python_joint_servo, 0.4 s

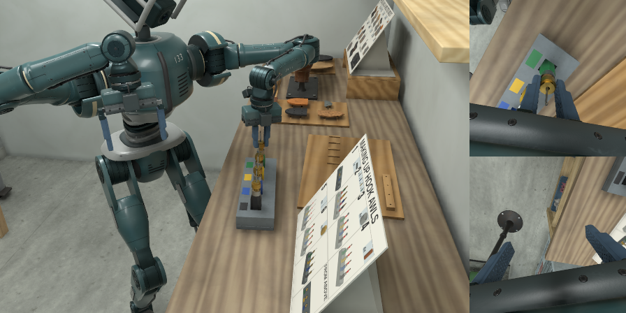R joints 116 50 -86 107 -74 103 -106, 427 -218 1115, 14 0 -99, 26 97 4, 110. L joints 98 57 -95 128 96 -90 51, 345 203 942, -3 0 -100, 33 94 -1, 22. Torso joints 356. Base. Camera 1298 -543 1565, -72 49 -48, 57 82 -2
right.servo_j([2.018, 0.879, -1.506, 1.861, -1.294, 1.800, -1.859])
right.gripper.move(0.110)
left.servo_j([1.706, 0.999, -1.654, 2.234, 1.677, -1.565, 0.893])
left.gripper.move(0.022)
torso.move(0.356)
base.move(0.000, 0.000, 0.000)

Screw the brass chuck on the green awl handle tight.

right.servo_j([2.010, 0.882, -1.510, 1.868, -1.301, 1.790, -1.857])
left.servo_j([1.658, 0.988, -1.633, 2.247, 1.621, -1.580, -0.029])
left.gripper.move(0.013)
torso.move(0.361)
